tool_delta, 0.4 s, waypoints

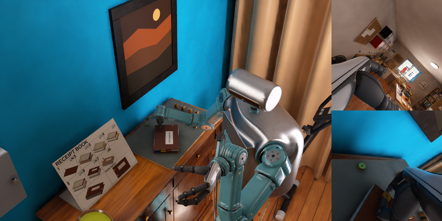R -73 1297 1603, 0 100 0, 5 0 100, 7, tips 18 31 106, 18 62 108, 7 45 62. L 16 728 636, -99 0 -11, -11 0 99, 96, tips 15 12 123, 21 -106 124, 4 -106 125. Base. Camera 1339, -2 59 81, 100 3 0

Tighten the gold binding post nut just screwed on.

R500501499500500431505t500496500i500503500m500500501 L500500499 B500500500
